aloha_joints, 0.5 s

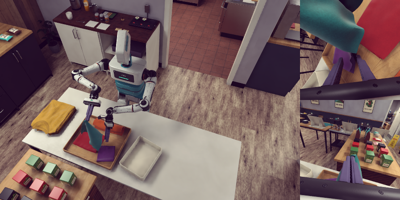R joints 102 28 -87 98 37 -66 73, 682 -56 388, 93 15 -34, 16 -99 0, 2. L joints 80 12 -93 78 40 -74 27, 657 41 90, 66 8 -75, -55 -63 -55, 44. Torso joints 355. Base. Camera 1360 729 1721, -60 -23 -77, -36 93 -1
[1.398, 0.213, -1.632, 1.368, 0.699, -1.286, 0.463, 0.34, 1.773, 0.492, -1.518, 1.710, 0.644, -1.152, 1.267, 0.02, 0.355, 0.000, 0.000, 0.000]

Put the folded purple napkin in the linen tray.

[1.398, 0.213, -1.632, 1.368, 0.699, -1.286, 0.463, 0.32, 1.773, 0.489, -1.518, 1.710, 0.643, -1.154, 1.268, 0.01, 0.355, 0.000, 0.000, 0.000]
